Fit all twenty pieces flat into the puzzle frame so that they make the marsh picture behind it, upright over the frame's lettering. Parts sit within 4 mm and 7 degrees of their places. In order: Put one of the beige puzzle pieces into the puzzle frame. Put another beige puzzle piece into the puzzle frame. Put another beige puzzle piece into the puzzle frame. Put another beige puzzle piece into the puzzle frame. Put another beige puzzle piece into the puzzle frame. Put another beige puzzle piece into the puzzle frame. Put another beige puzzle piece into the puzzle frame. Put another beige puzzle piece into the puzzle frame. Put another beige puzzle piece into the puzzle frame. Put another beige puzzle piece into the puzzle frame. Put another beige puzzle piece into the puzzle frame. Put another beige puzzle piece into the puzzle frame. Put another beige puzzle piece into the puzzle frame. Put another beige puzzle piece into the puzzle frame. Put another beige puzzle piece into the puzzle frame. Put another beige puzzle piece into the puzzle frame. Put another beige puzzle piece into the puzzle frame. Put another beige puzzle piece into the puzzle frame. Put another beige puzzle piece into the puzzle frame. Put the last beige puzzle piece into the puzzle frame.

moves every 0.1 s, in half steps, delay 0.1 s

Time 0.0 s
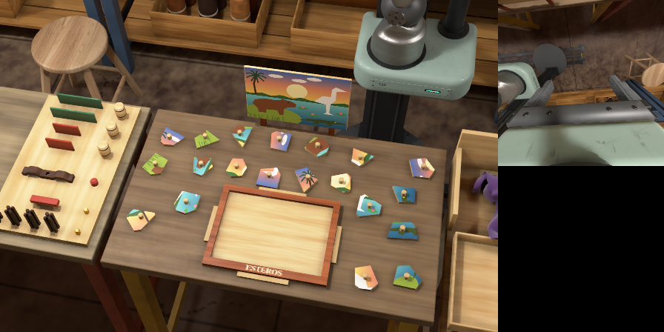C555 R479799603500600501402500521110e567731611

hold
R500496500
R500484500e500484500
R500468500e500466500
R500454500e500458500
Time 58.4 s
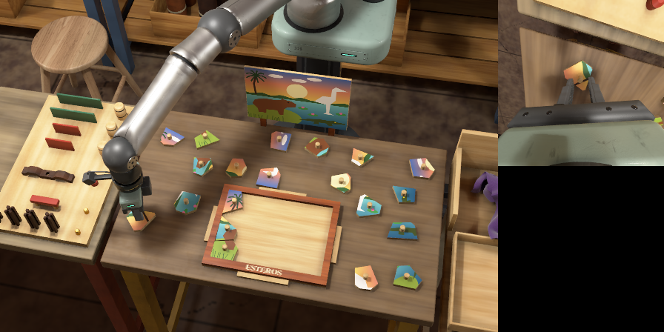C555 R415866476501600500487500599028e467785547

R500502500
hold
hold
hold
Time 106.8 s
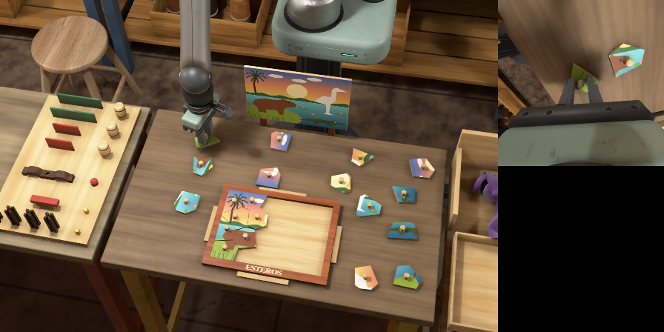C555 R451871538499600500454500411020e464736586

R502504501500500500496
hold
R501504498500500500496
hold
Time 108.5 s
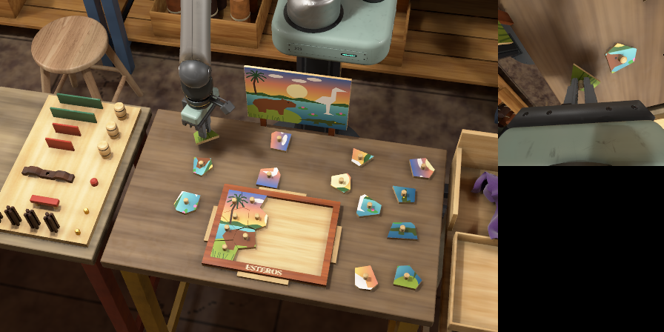C555 R451864537499600500454500411011e466733589

R517478455500510500500
R525488435500512500500
R527496420500516500500
R528500412500518500500
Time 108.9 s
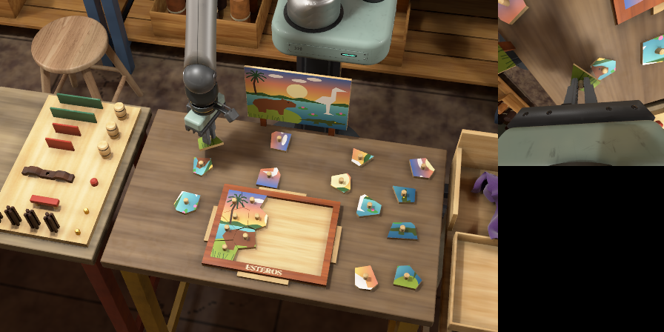C555 R456860526499600500447500415011e469732585

R529500410500518500500
R528498412500516500500
R528498412500516500500
R529498415500518500500
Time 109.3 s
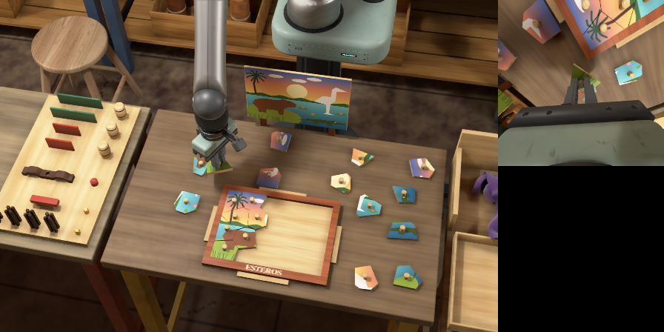C555 R462860509499600501437500422011e472738572

R529498415500518500500
R529496415498516499500
R533496412498516499500
R533496412500518500500e522544446
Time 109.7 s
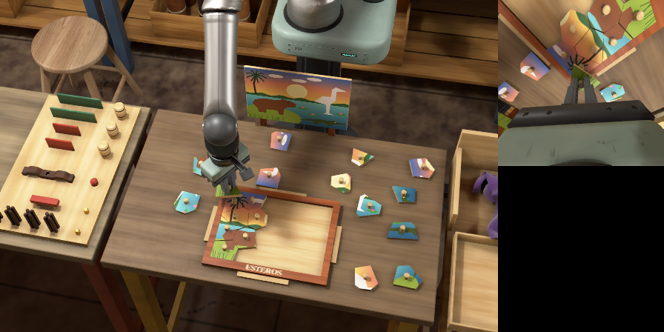C555 R469859488500600501426500432011e477745560

R533500412499518502500e524548447
R530502413499518502500
R530504413500516500500
R529506415498516499500
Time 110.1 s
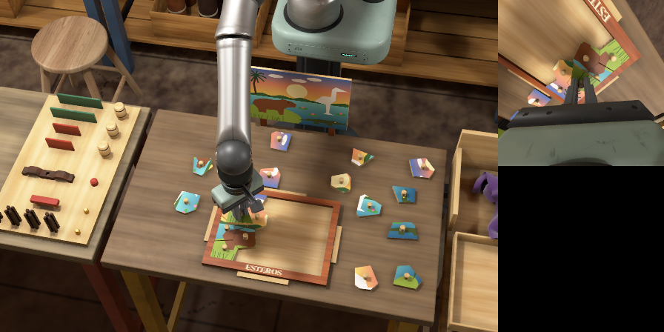C555 R476859471500600501419500442011e483756548

R527508420498516499500
R523510434499514502500
R519516449499510502500
R512522470498506499500
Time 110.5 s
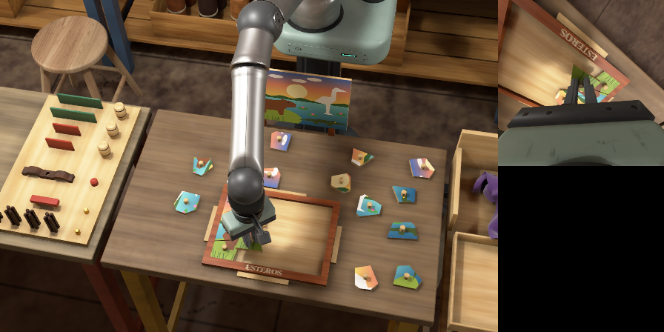C555 R482860454500600501412501452011e491771537

R505526489
R501522498
R500514500499500502500
R499508502
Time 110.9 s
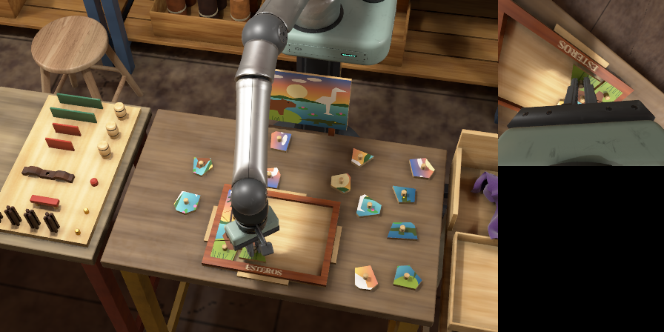C555 R484866450500600501411500454011e493777534

hold
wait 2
R498502499
R499502497501498498500
R499506497
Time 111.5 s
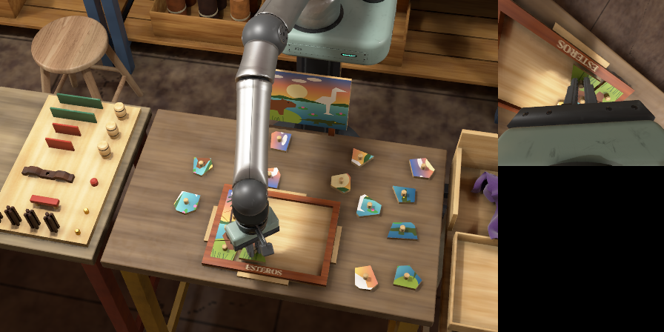C555 R484866450500600501411500454011e493778534

R500510500
R500508500
R498504499
R496502500
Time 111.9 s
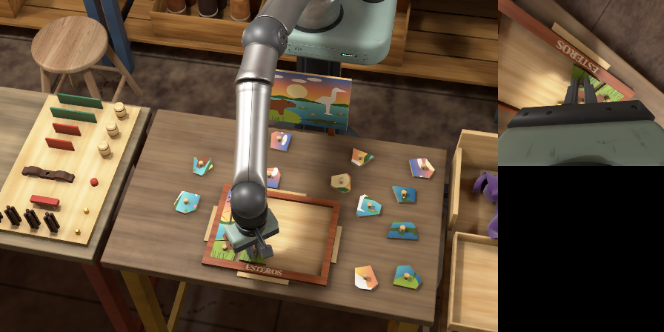C555 R484868450500600501412501453011e493780534

R493502501
R493502501
R493502501
R493502501
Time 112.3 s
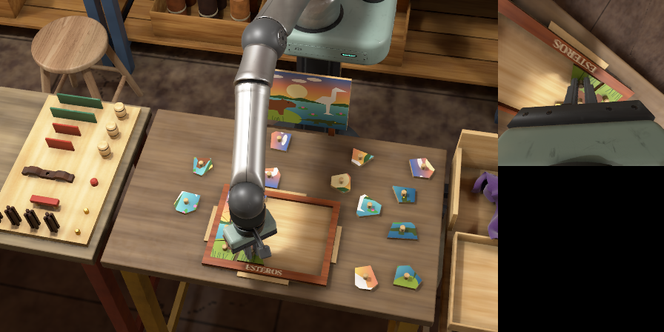C555 R483868450500600501412501453011e493780534

R491502501
R491500501
R493500501
hold
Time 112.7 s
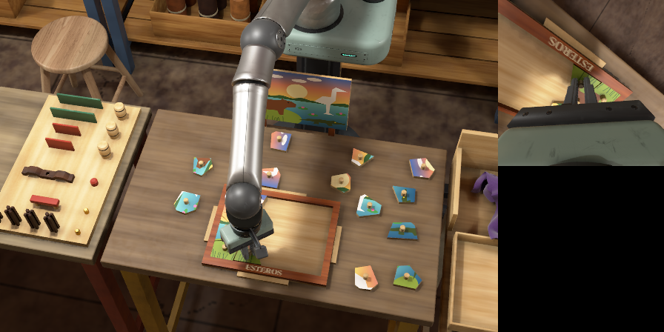C555 R481869450500600501412501453011e492781534

R498500499
hold
hold
R500500500500500500517
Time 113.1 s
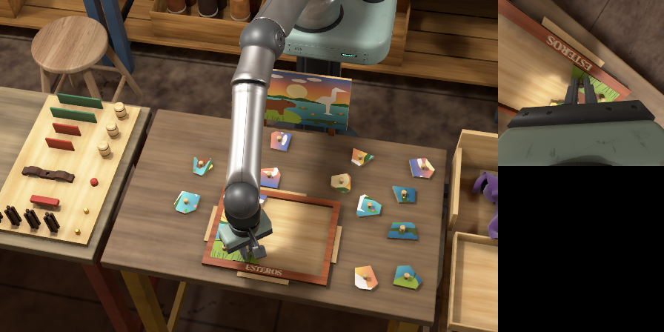C555 R480869450500600501412501453011e492781534

hold
hold
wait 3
R500498500
R500492500
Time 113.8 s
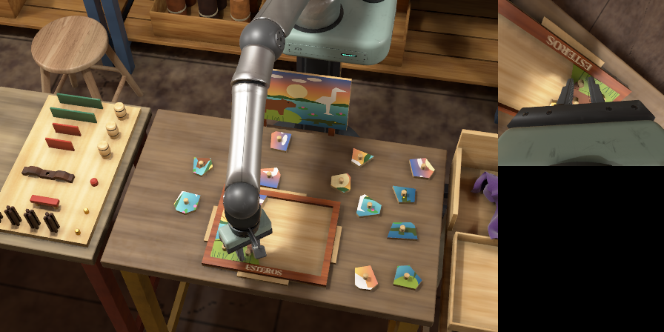C555 R480869450500600501412501453028e492781534

R500480500
R503470503
R512466507500496500500
R525468513500494500500
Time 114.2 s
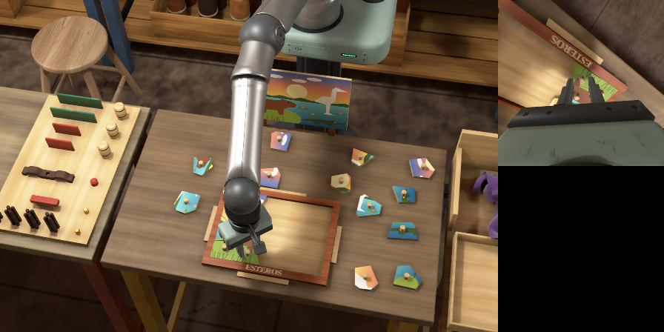C555 R481864451500600501412501453028e492778535

R548478526500488500500
R567486541500484500500
R578492546500482500500
R581496545502480501500
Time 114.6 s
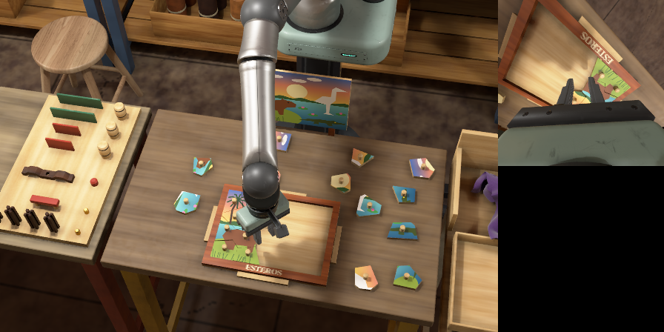C555 R492859457500600500417500445028e493765538

R585500544502480501500
R588500543500480500500e520458515
R587500545500480500500
R588502548501480498500
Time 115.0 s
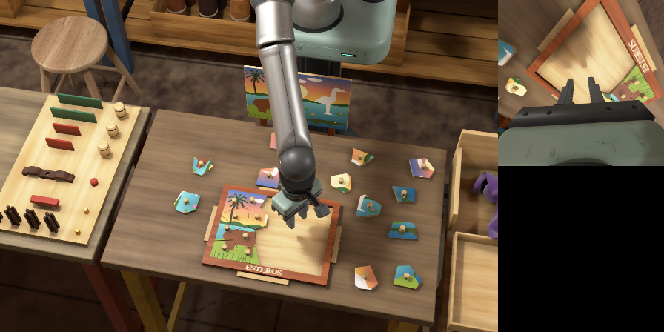C555 R511859468499600501426500432028e498754542

R593504547501482498500
R589504546500482500500
R587504545500480500500
R585506544500480500500
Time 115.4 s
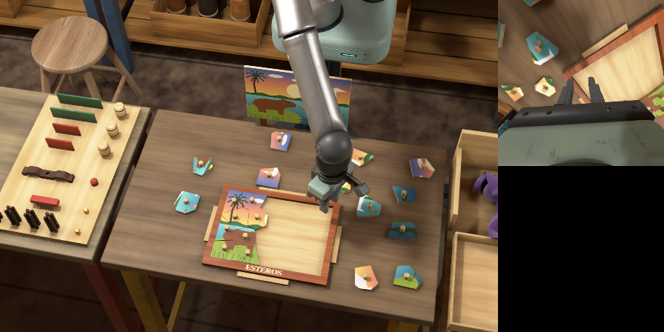C555 R530860478499600500437500422028e505746545

R588506543500480500500
R590504544502480501500
R587500545502480501500
R587500545501480498500
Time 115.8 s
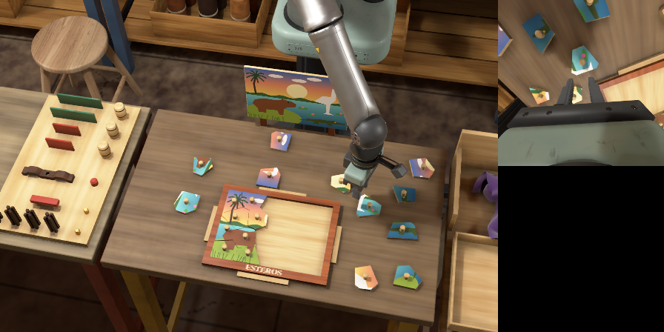C555 R547861487499600501448500415028e514742546

R585502544501480498500
R584502544500480500500
R584502542500480500500
R584504542500482500500
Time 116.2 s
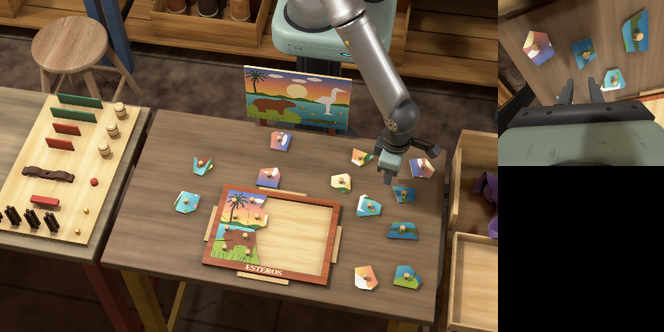C555 R568862498499600500464500407028e524740547

R582506543500482500500e539504499
R576508541500482500500
R555512529500488500500
R535514519500492500500
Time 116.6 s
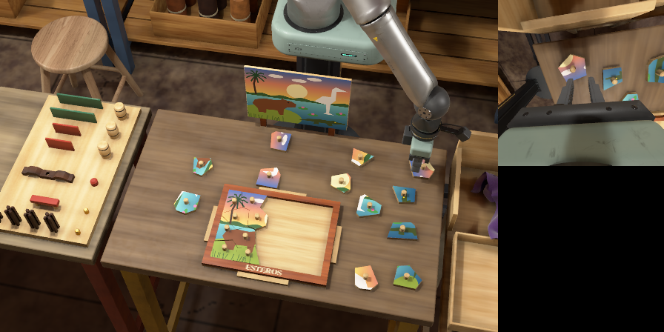C555 R585863507499600500476500403028e533741547

R518516510
R507514503
hold
hold
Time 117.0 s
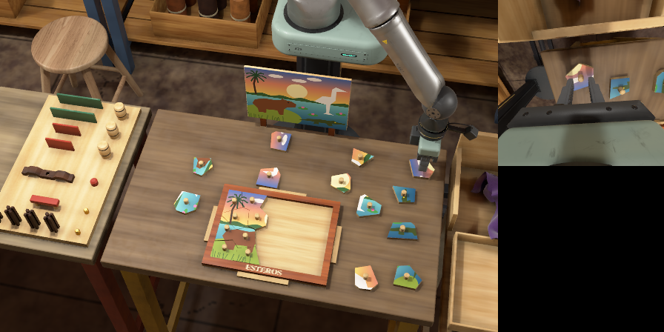C555 R588866509499600500478500402028e537743546

R501500498
hold
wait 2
R502502501
R503506499
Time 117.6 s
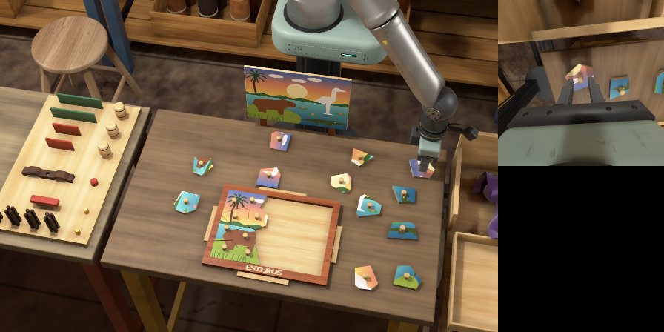C555 R588866509499600500478500402028e537743546

R503512497
R503518497
R503518499
R502514501
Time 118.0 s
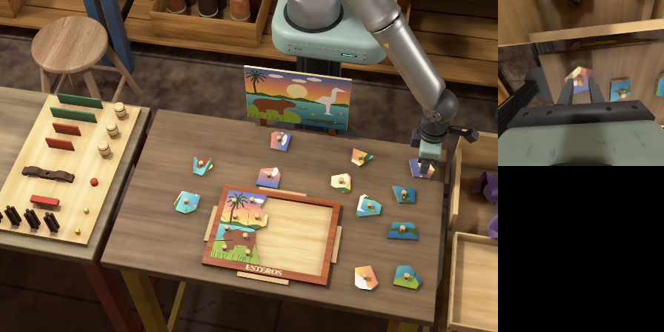C555 R589869509499600500479500402028e538745545

R500508500
hold
R500500500
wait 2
R502500501500500500496
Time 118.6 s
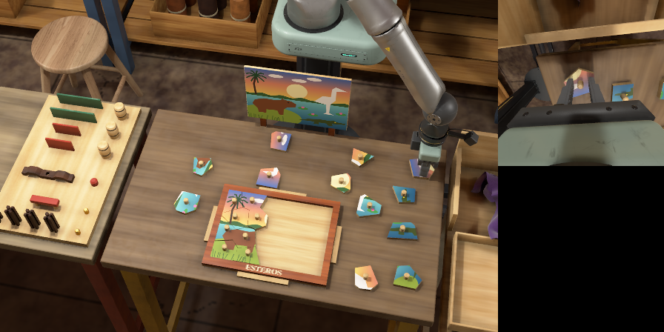C555 R589871509499600500479500402028e539746544

hold
R500500500500500500496
hold
R500500500500500500496
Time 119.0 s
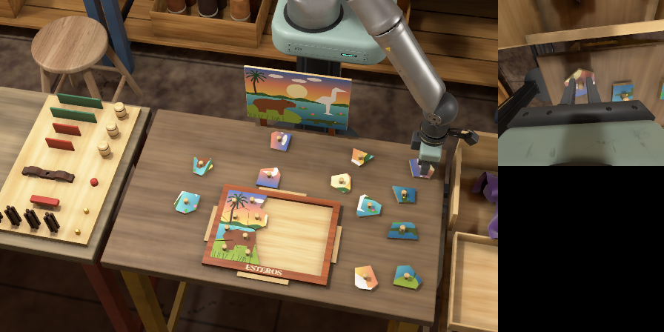C555 R589871509499600500479500402020e539746544

hold
R500500500500500500496
hold
R500500500500500500497
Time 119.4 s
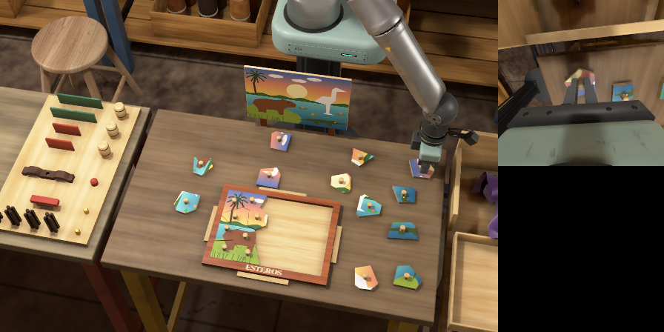C555 R589871509499600500479500402012e539746544

hold
hold
R500500500500500500497
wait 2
R500498500
R501494498
R500482500
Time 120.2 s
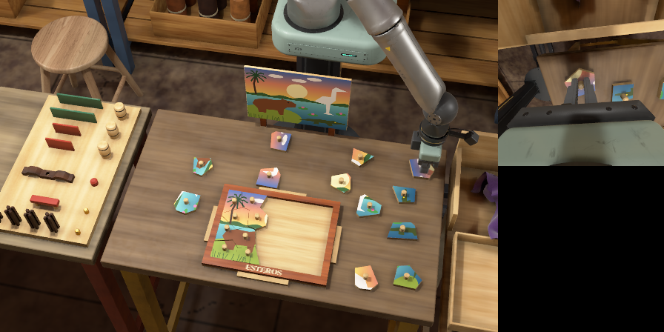C555 R589870509499600500479500402011e539746544

R497470501
R496462500500502500500
R491460496500504500500
R475468492500512500500
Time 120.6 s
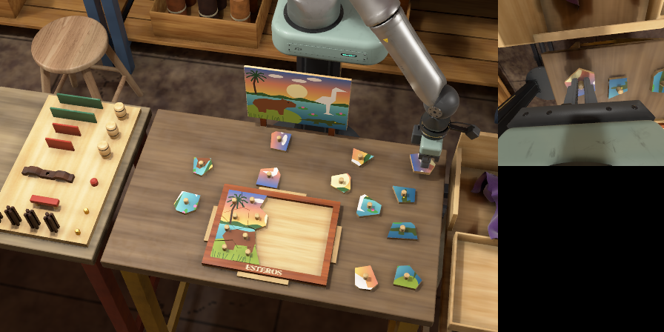C555 R589865509499600500478500402011e537742546

R459478485500522500500
R444492479500528500500
R435498473500532500500
R430500471500536500500
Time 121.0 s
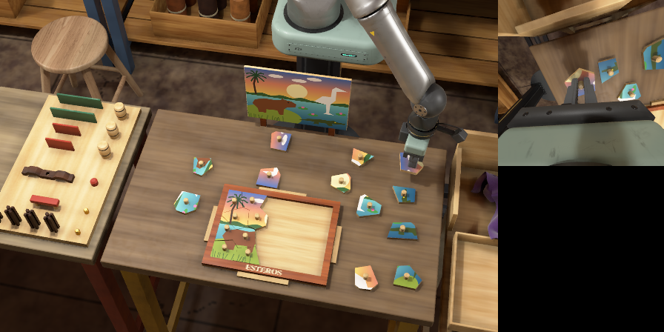C555 R581860506499600500464500407011e532738549

R428498470500536500500
R430498471500536500500
R428498470500536500500
R428498470500536500500
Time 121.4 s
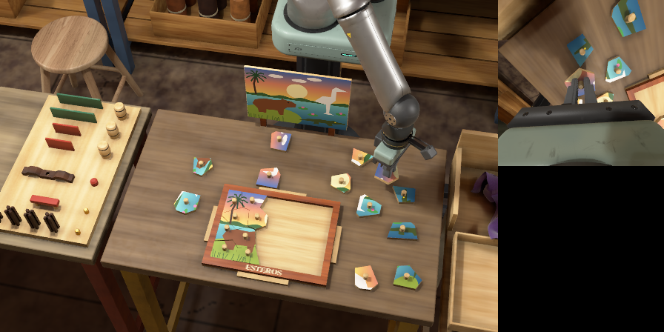C555 R564859498499600500437500422011e526737549

R427498472500536500500
R432498476500536500500
R435498479500536500500
R439498485500534500500
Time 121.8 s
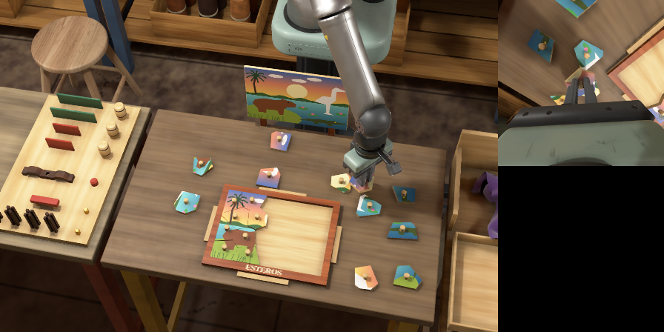C555 R549859492500600501418500443011e520737550

R440500488500536500500
R444502488500536500500
R444502488500536500500
R442502489500536500500
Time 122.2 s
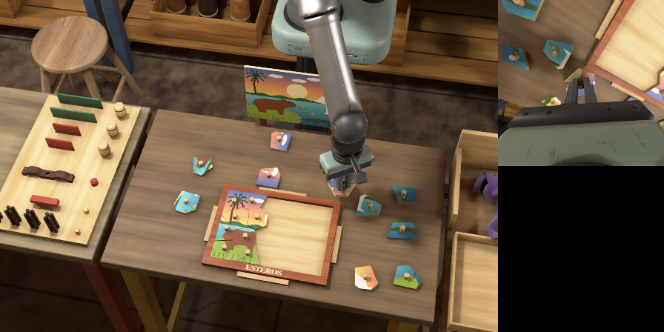C555 R536859489500600501406500467011e515737550

R441502491500536500500e474504500
R441502491500534500500
R441500491500534500500
R444498489500536500500
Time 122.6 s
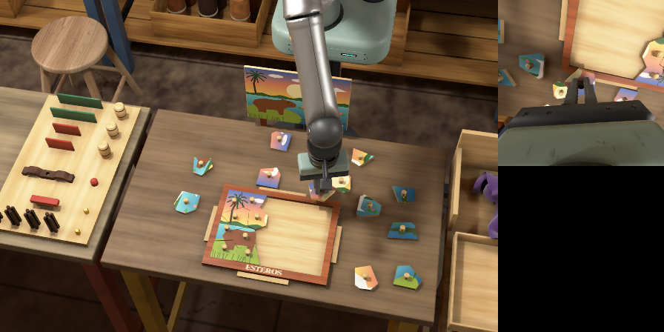C555 R523859486500600501400501493011e510738550

R444498489500536500500
R441500491500536500500
R442500489500536500500
R442502489500536500500
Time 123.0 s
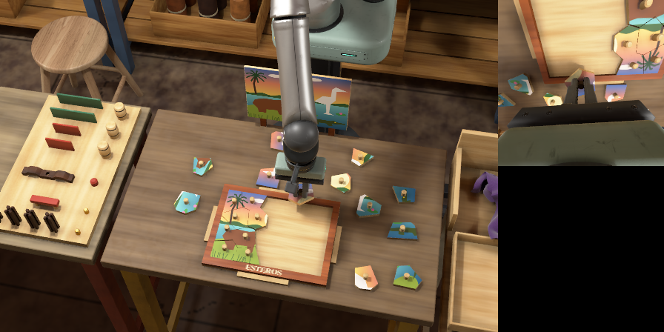C555 R511859484501600501402501521011e507739550

R442504489500534500500
R452508491500528500500
R467514491500522500500
R481522494500514500500
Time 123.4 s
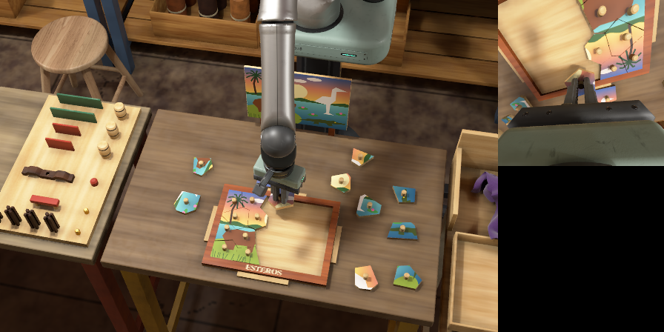C555 R501860481501600501409501542011e503741549

R492526499
R497524501
R499516502
hold
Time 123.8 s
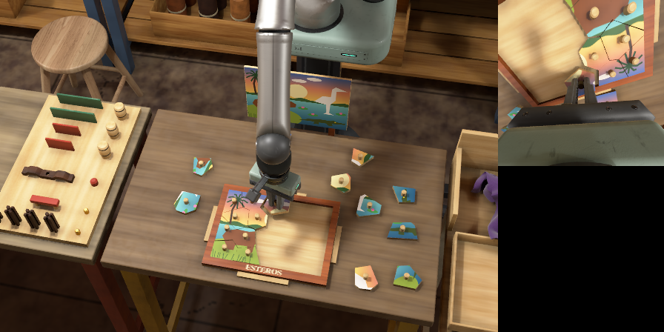C555 R498866480501600501412501547011e502745547

hold
hold
R501500498
R499502497500502500500
R498508499
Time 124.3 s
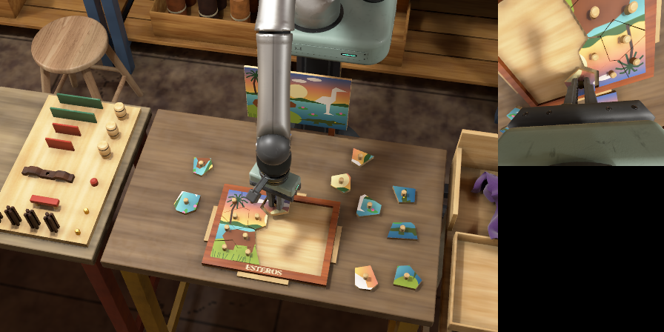C555 R498866480501600501412501547011e502745547

R498510499499502502500
R498512499
R500510500
R497508501
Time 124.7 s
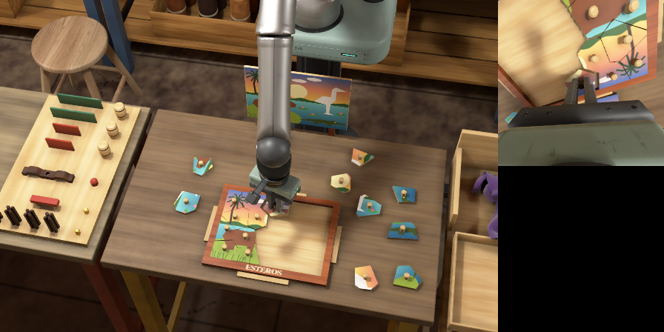C555 R498868480501600500413500549011e502746546

R497506501
R495504502
R494502504
R491504505
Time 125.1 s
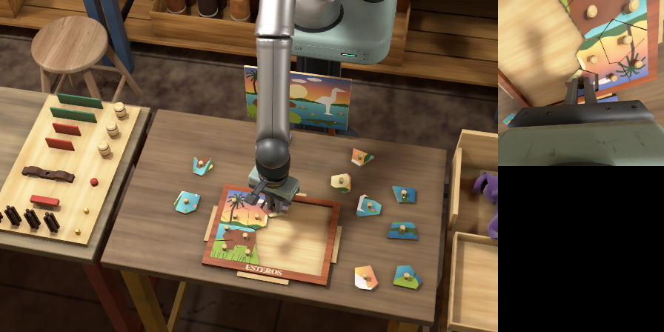C555 R497869480501600500413500549011e502747545

R492504503
R494504504
hold
hold
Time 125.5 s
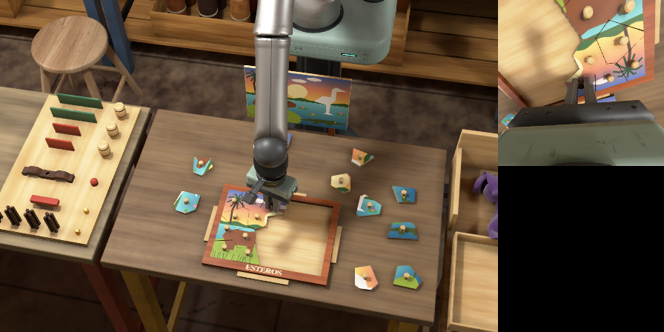C555 R496869481501600500413500548011e501747546

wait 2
R497502503
R496502505
R496502505500498500500
hold
R497502503
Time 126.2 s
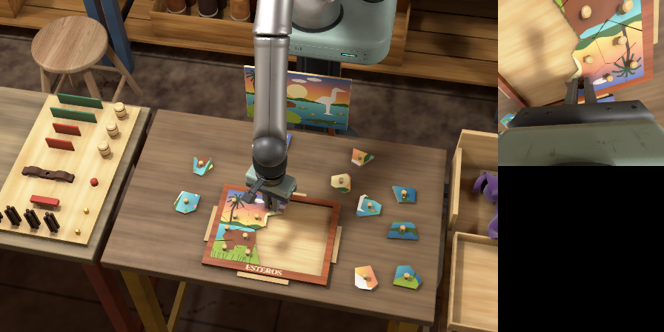C555 R495869481501600500412501548011e501746546

hold
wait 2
R497502503500500500517
hold
hold
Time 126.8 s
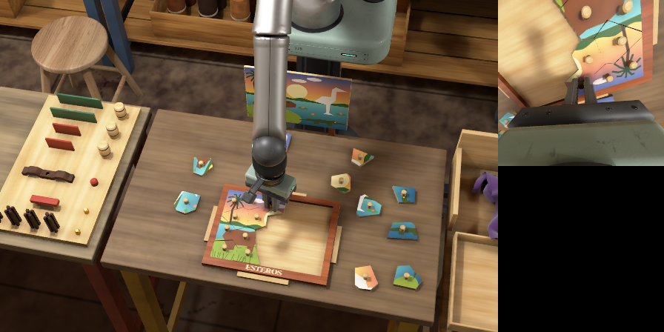C555 R495869481501600500412501548019e501746546

R500502500
hold
hold
hold
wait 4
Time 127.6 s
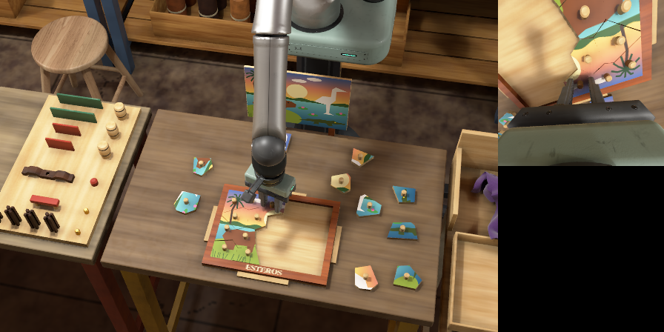C555 R495869482500600500412500548028e501746546

R500500500
R500498500
R500494500
R498482499
R499472502
R511468505500496500500
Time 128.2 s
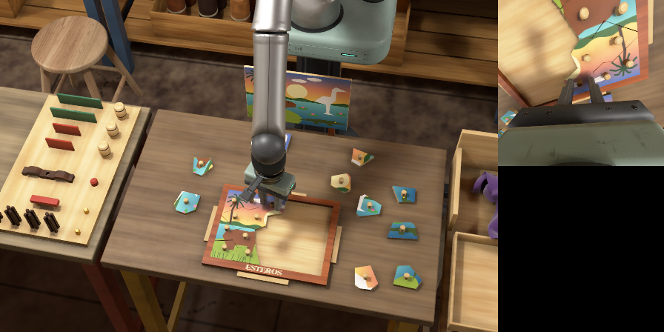C555 R495867482501600500412501548028e501745547

R527470509500492500500
R551480519502486501500
R569492527502480501500
R579500533500476500500
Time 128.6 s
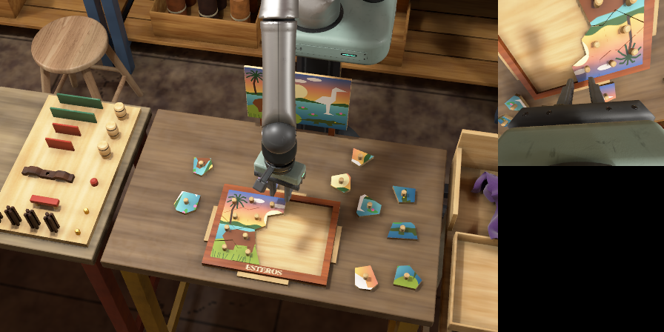C555 R503861485500600500408500540028e504740550

R583500535500474500500
R588498534500474500500
R590498533502474501500
R588500534502474501500
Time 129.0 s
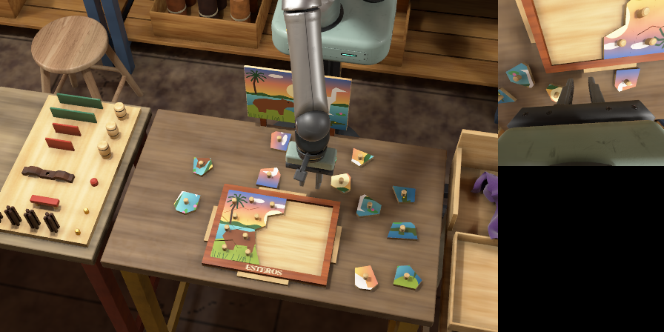C555 R521861493500600500402500522028e512735553

R579504533501476498500
R561510525501482498500
R540514514500488500500e513504495
R521518507
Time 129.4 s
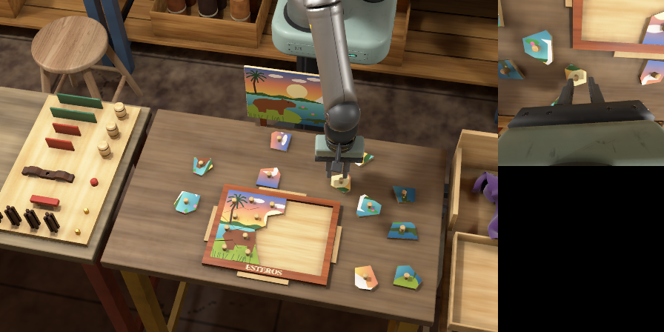C555 R536862500500600501400500506028e519732554

R508518501
R501512498
hold
hold
